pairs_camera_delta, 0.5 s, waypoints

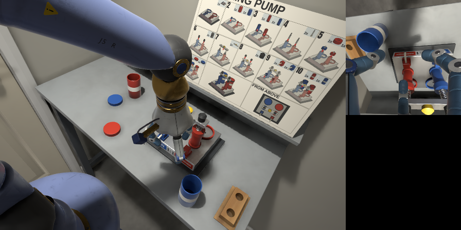R 2 77 513, 3 68 73, -25 -71 66, 67, tips 0 -41 147, 36 21 147, -36 21 147. Base. Camera 589, 8 -68 -73

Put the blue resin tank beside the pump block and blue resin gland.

position x=+36 y=+39 z=-29 rotation rx=-0.8 ry=+10.3 rz=+17.9 grip=-1 thumb thumb_x=+0 thumb_y=+0 thumb_z=+0 index index_x=+0 index_y=+0 index_z=+0 middle middle_x=+0 middle_y=+0 middle_z=+0 | base forward=+0 left=+0 turn_left=+0.0
